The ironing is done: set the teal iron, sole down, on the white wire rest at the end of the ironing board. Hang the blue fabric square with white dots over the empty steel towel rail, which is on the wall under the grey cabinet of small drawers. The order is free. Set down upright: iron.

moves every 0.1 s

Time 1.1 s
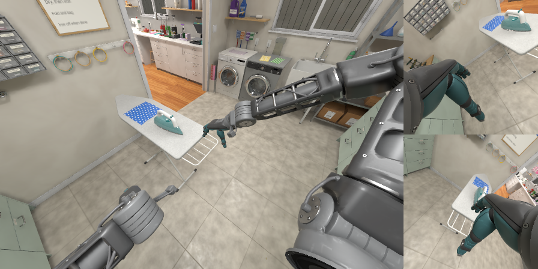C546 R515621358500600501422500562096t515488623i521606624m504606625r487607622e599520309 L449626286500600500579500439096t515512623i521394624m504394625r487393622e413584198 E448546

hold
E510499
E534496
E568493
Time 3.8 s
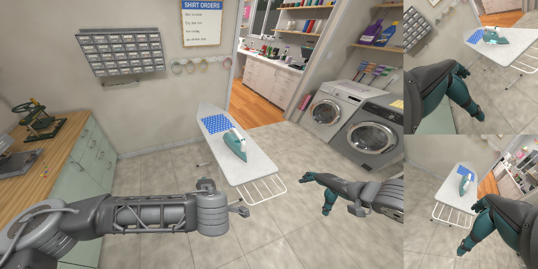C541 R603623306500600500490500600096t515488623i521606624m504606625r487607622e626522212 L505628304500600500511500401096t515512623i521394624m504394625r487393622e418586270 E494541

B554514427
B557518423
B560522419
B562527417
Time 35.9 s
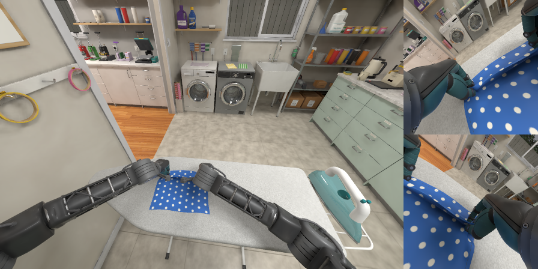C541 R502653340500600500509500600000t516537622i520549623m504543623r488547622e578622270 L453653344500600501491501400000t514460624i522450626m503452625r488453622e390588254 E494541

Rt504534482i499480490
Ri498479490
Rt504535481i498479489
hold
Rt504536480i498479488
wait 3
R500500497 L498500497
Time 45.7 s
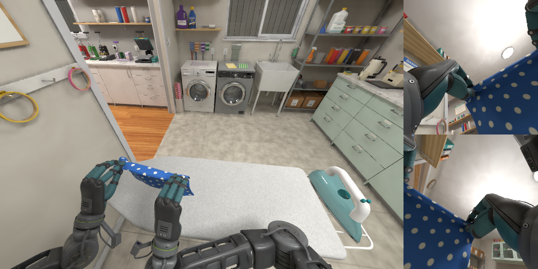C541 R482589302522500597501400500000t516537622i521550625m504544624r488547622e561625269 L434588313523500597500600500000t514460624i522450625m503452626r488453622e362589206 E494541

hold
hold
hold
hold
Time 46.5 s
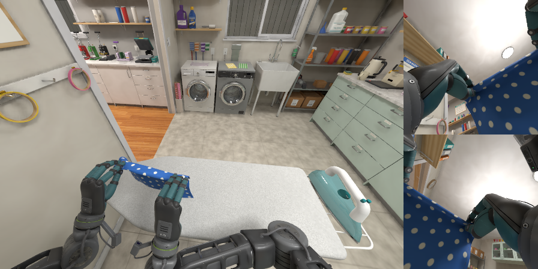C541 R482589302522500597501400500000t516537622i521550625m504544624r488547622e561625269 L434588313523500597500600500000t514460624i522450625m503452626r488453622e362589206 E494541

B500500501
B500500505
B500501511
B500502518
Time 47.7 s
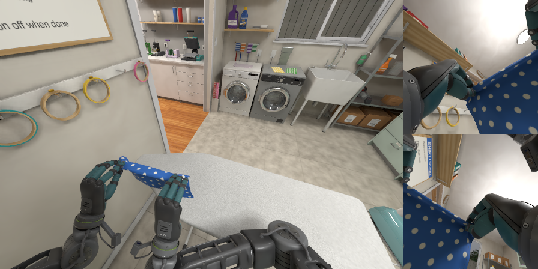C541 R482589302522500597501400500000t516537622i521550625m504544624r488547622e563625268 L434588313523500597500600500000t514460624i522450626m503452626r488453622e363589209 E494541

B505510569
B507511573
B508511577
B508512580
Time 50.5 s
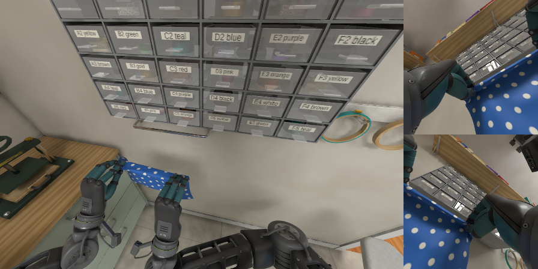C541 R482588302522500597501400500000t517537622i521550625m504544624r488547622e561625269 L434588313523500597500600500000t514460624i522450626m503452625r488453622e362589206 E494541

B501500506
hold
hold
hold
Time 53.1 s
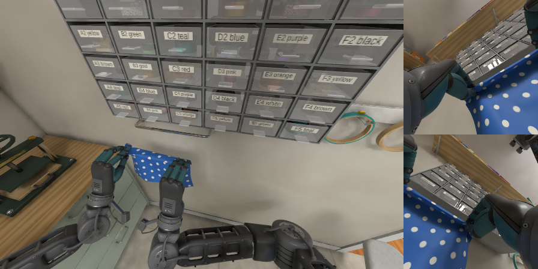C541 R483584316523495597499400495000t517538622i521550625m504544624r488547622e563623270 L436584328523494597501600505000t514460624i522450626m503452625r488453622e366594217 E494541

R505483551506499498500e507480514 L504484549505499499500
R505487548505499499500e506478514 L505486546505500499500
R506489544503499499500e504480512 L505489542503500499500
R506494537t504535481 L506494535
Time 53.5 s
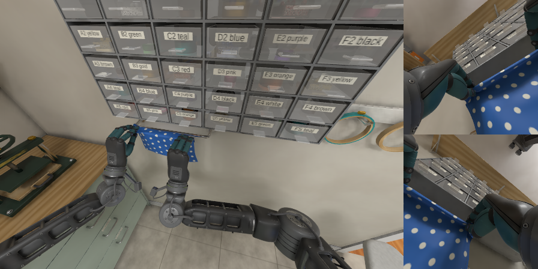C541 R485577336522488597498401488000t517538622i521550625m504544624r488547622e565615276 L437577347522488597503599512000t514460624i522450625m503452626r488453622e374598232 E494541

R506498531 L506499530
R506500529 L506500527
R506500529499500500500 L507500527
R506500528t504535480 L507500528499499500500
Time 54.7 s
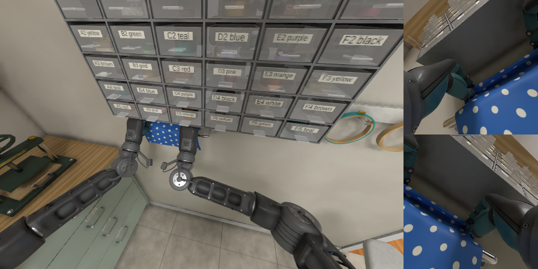C541 R490581361522508597502400508000t517538622i521550625m504544624r488547622e564612278 L442581372522508597498600492000t514460624i522450625m503452626r488453622e385597247 E494541

hold
hold
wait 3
Li496527485
hold
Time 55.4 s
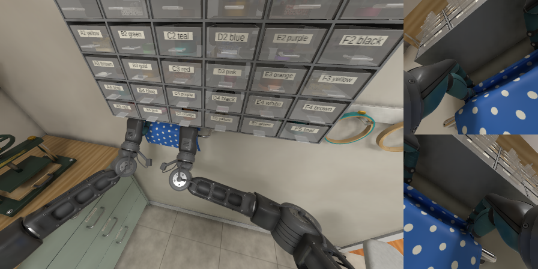C541 R490582361521512597502401512000t517538622i521550625m504544624r488547622e564612277 L443582371522511597498599489000t514460624i522450625m503452626r488453622e384596246 E494541

hold
L500500500499500500500
hold
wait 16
Rt503526487i498484491m501497496r499505501 Lt505467483i497518491m502507495r499495501
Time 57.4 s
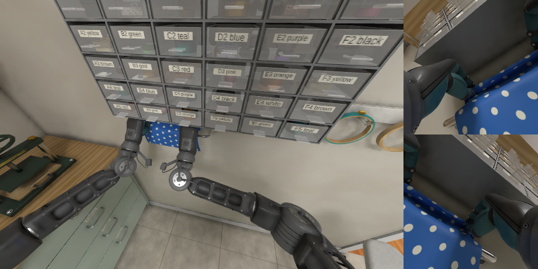C541 R490582361521512597502401512000t517538622i521550625m504544624r488547622e564612277 L443582371522512597498599488000t514460624i522450625m503452626r488453622e384596246 E494541

Rt500506498i500502498m500512501r499515502 Lt502492495i499497499m501491499r499485501
Rt498489502i500519501m500521501r499519501 Lt501512500i499483500m500482500r500482500
Rt497484502i498519500r500520501 Lt501517500i499481500
Rt498481503i499517500m500516501r501511499 Lt501521501i499481499m499484500r501491499
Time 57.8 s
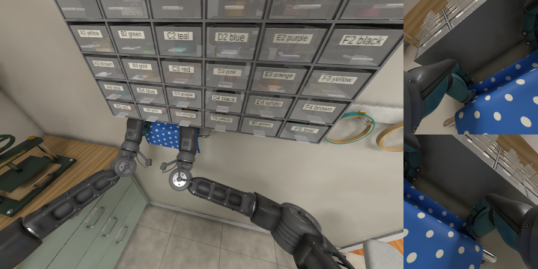C541 R490582361521512597502401512016t515532623i521564626m504562625r487565623e564612277 L443582371522512597498599488014t515467624i521437625m504437625r487436622e384596246 E494541

Rt499491501i499506499m500508500 Lt500510501i500492500m500493500r500494500
Rt500498500i500501500m500504500 Lt500502501i500499500
Ri500498500r500500499
hold
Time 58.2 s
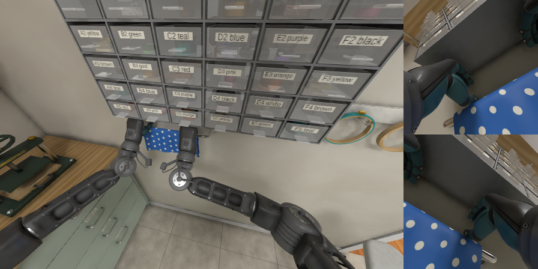C541 R490581361521512597502401512030t515525624i521570625m504570625r488570622e564612277 L443582371522512597498599488031t515476625i521430625m504430625r487431622e384596246 E494541

Rt500499501i500499500
Rt500498501
Lt500500499
hold
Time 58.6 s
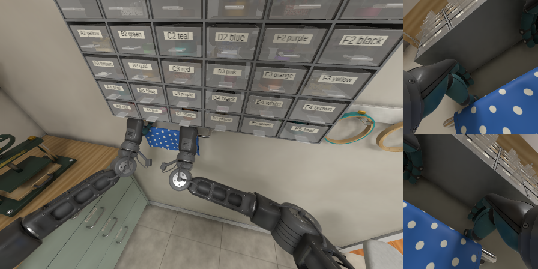C541 R490582361521512597502401512029t515525624i521569625m504570625r487570621e564612277 L443582371522512597498599488030t515475625i521430625m504430625r487431622e384596246 E494541

Rt500498500 Lt499501499
hold
Rt500497500
hold
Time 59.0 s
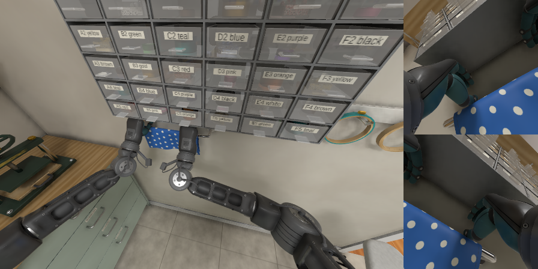C541 R490582361521512597502401512029t515525624i521569625m504570625r487570621e564612277 L443582371522512597498599488029t515475624i521430625m504430625r487431622e384596246 E494541

Lt500502501
hold
Lt500502501
Rt501497501
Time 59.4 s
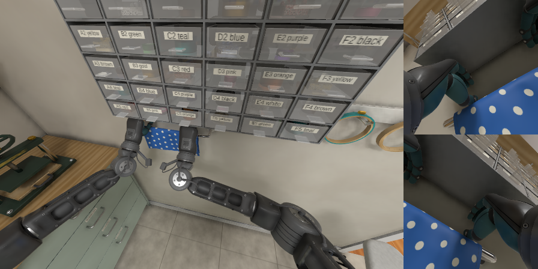C541 R490581361521512597502401512029t515525624i521569625m504570625r487570621e564612277 L443582371522512597498599488030t515476624i521430625m504430625r487431622e384596246 E494541

Rt501496501 Lt500502500
hold
hold
Rt500497500
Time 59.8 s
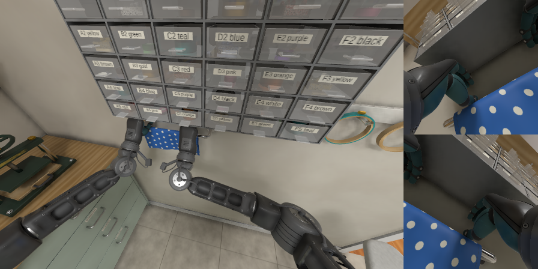C541 R490581361521512597502401512031t515524625i521569625m504570625r487570621e564612277 L443582371522512597498599488030t515476624i521430625m504430625r487431622e384596246 E494541

hold
hold
hold
hold
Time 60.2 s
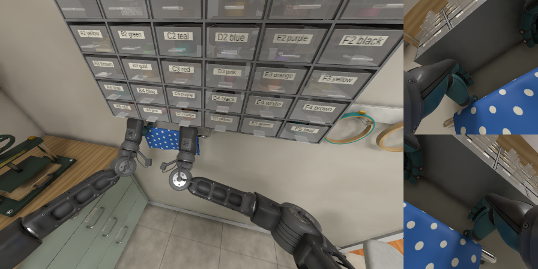C541 R490581361521512597502401512030t515524625i521569625m504570625r487570621e565612277 L443582371522512597498599488030t515476624i521430625m504430625r487431622e384596246 E494541

hold
hold
Lt501501500
hold
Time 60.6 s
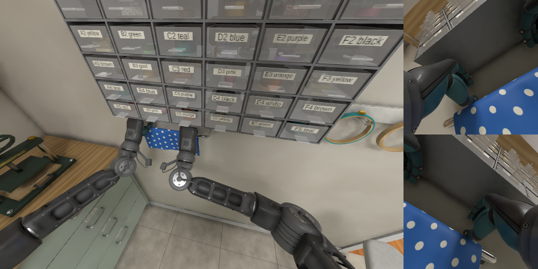C541 R490581361521512597502401512030t515524625i521569625m504570625r487570621e565612277 L443582371522512597498599488030t515476624i521430625m504430625r487431622e384596246 E494541

hold
hold
Lt500502501
hold
hold
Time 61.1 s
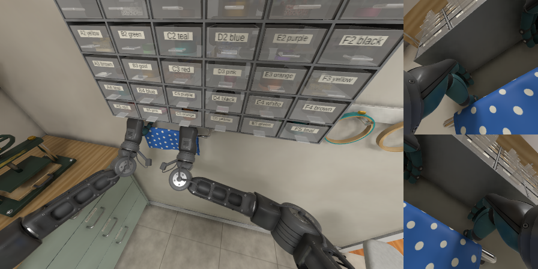C541 R490581361521512597502401512030t515524625i521569625m504570625r487570621e565612277 L443582371522512597498599488031t515476625i521430625m504430625r487431622e384596246 E494541

hold
Lt500501500
hold
R500500499 L500500499501500500500
R500497499503500500500 L500497499503500500500t500501499
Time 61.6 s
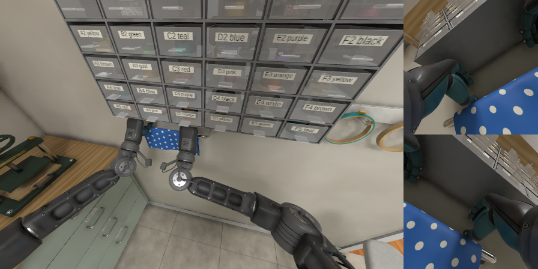C541 R490581361521512597502401512031t515524625i521569625m504570625r487570621e565612277 L443582371522512597498599488031t515476625i521430625m504430625r487431622e384596246 E494541

R500493498505500499500t500498500 L499493498505499499500
R499490494507500499500 L499489494507499498500
R498490489508500499500t500502500 L497489489508500498500t500499500
R495493478507500499500 L495493478506500499500
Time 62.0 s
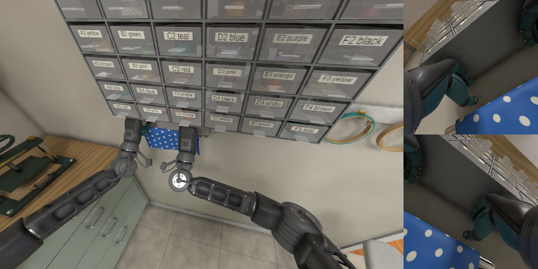C541 R490578358522503598501400503032t515522625i521569625m504569625r487570621e565611278 L442578369522503598499600497031t515477624i521430625m504432625r487430622e384597246 E494541

R492496468505500499500e501503498 L492495469505500499500m500499500
R491497461503501499500t500501500e501505497 L490497462504500499500
R490498459502501500500m500504501e499506497 L489498459503500500500m500496501
R489500455m500505501e497509495 L489500454m500494501
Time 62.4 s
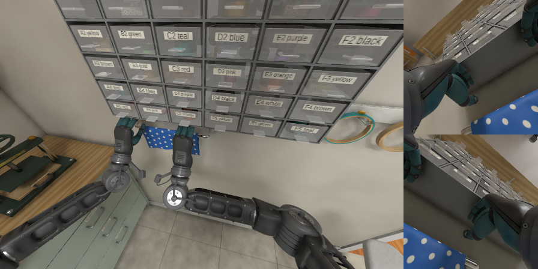C541 R487577344522498598500400498029t515524625i521569625m504566625r487570621e565614277 L439577354521497598500600503028t515476624i521430625m504434625r487430622e376597236 E494541

R488501450501500500500m500506501e495510494 L488501450
R488504448m500503500e492511493 L488504448500500500500
R489505449m500499500e490511493 L489506450m500501500
R491504458e490509494 L491505458
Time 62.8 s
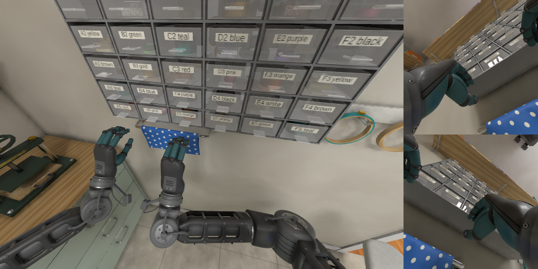C541 R482578322521497598500400497031t515524625i521569625m504571625r487570621e562618274 L434578333521497598501600503031t515476624i521430625m504429626r487430622e366593219 E494541

R493503469e491507496 L492504469
R497502484 L496503484
hold
hold
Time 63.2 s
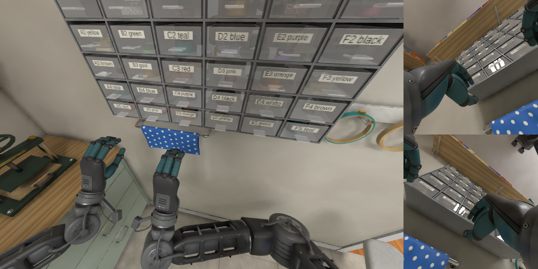C541 R480579314522497598500400497030t515524625i521569625m504569626r487570621e560620273 L432578324521497598500600503030t515476624i521430625m504430626r487430622e364590212 E494541

hold
hold
hold
L500501500
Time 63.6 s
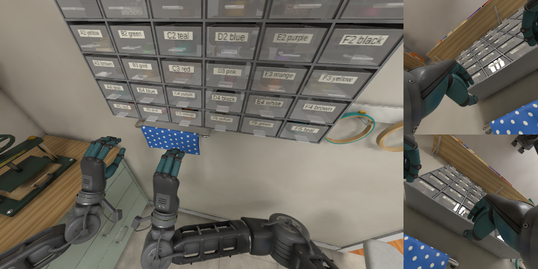C541 R480579314522497598500400497030t515524625i521569625m504569626r487570621e560620273 L432579324521497598500600503030t515476624i521430625m504430626r487430622e364590212 E494541

hold
hold
hold
hold
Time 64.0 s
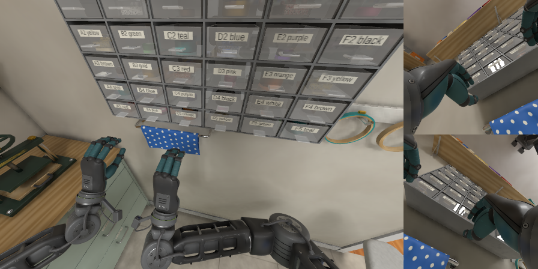C541 R480579314522497598500400497030t515524625i521569625m504569626r487570621e560620273 L432579324521497598500600503030t515476624i521430625m504430626r487430622e364590212 E494541

hold
hold
hold
hold
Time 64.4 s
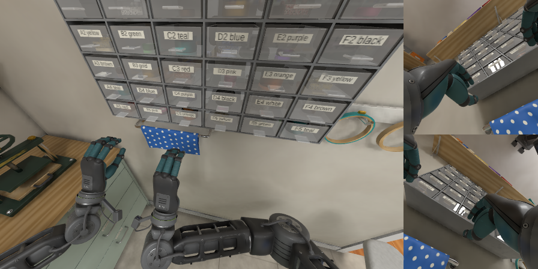C541 R480579314522497598500400497030t515524625i521569625m504569626r487570621e560620273 L432579324521497598500600503030t515476624i521430625m504430626r487430622e364590212 E494541

done
